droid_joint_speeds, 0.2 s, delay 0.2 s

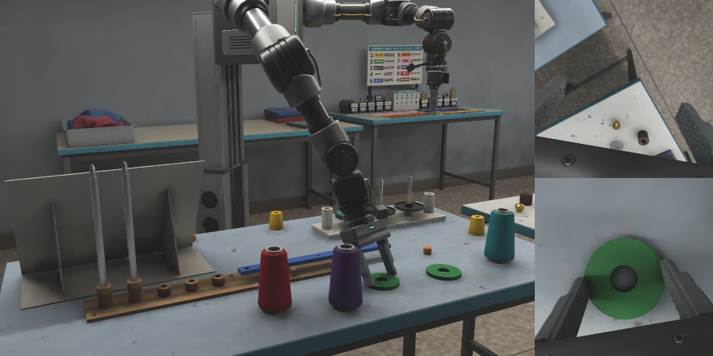R joints 53 44 -120 62 -12 -23 -39, 510 -516 17, 40 -22 -89, -49 -87 0, 71. L joints 90 30 -102 84 -78 2 144, 573 263 328, 0 0 -100, 0 100 0, 110. Torso joints 940. Camera 649 -1589 485, -34 91 -22, 94 35 -2

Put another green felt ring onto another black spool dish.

[0.05, 0.07, 0.00, 0.14, -0.03, -0.07, -0.01, 0.38, 0.00, 0.00, 0.00, 0.01, 0.00, 0.00, 0.01, 0.00, 0.000]
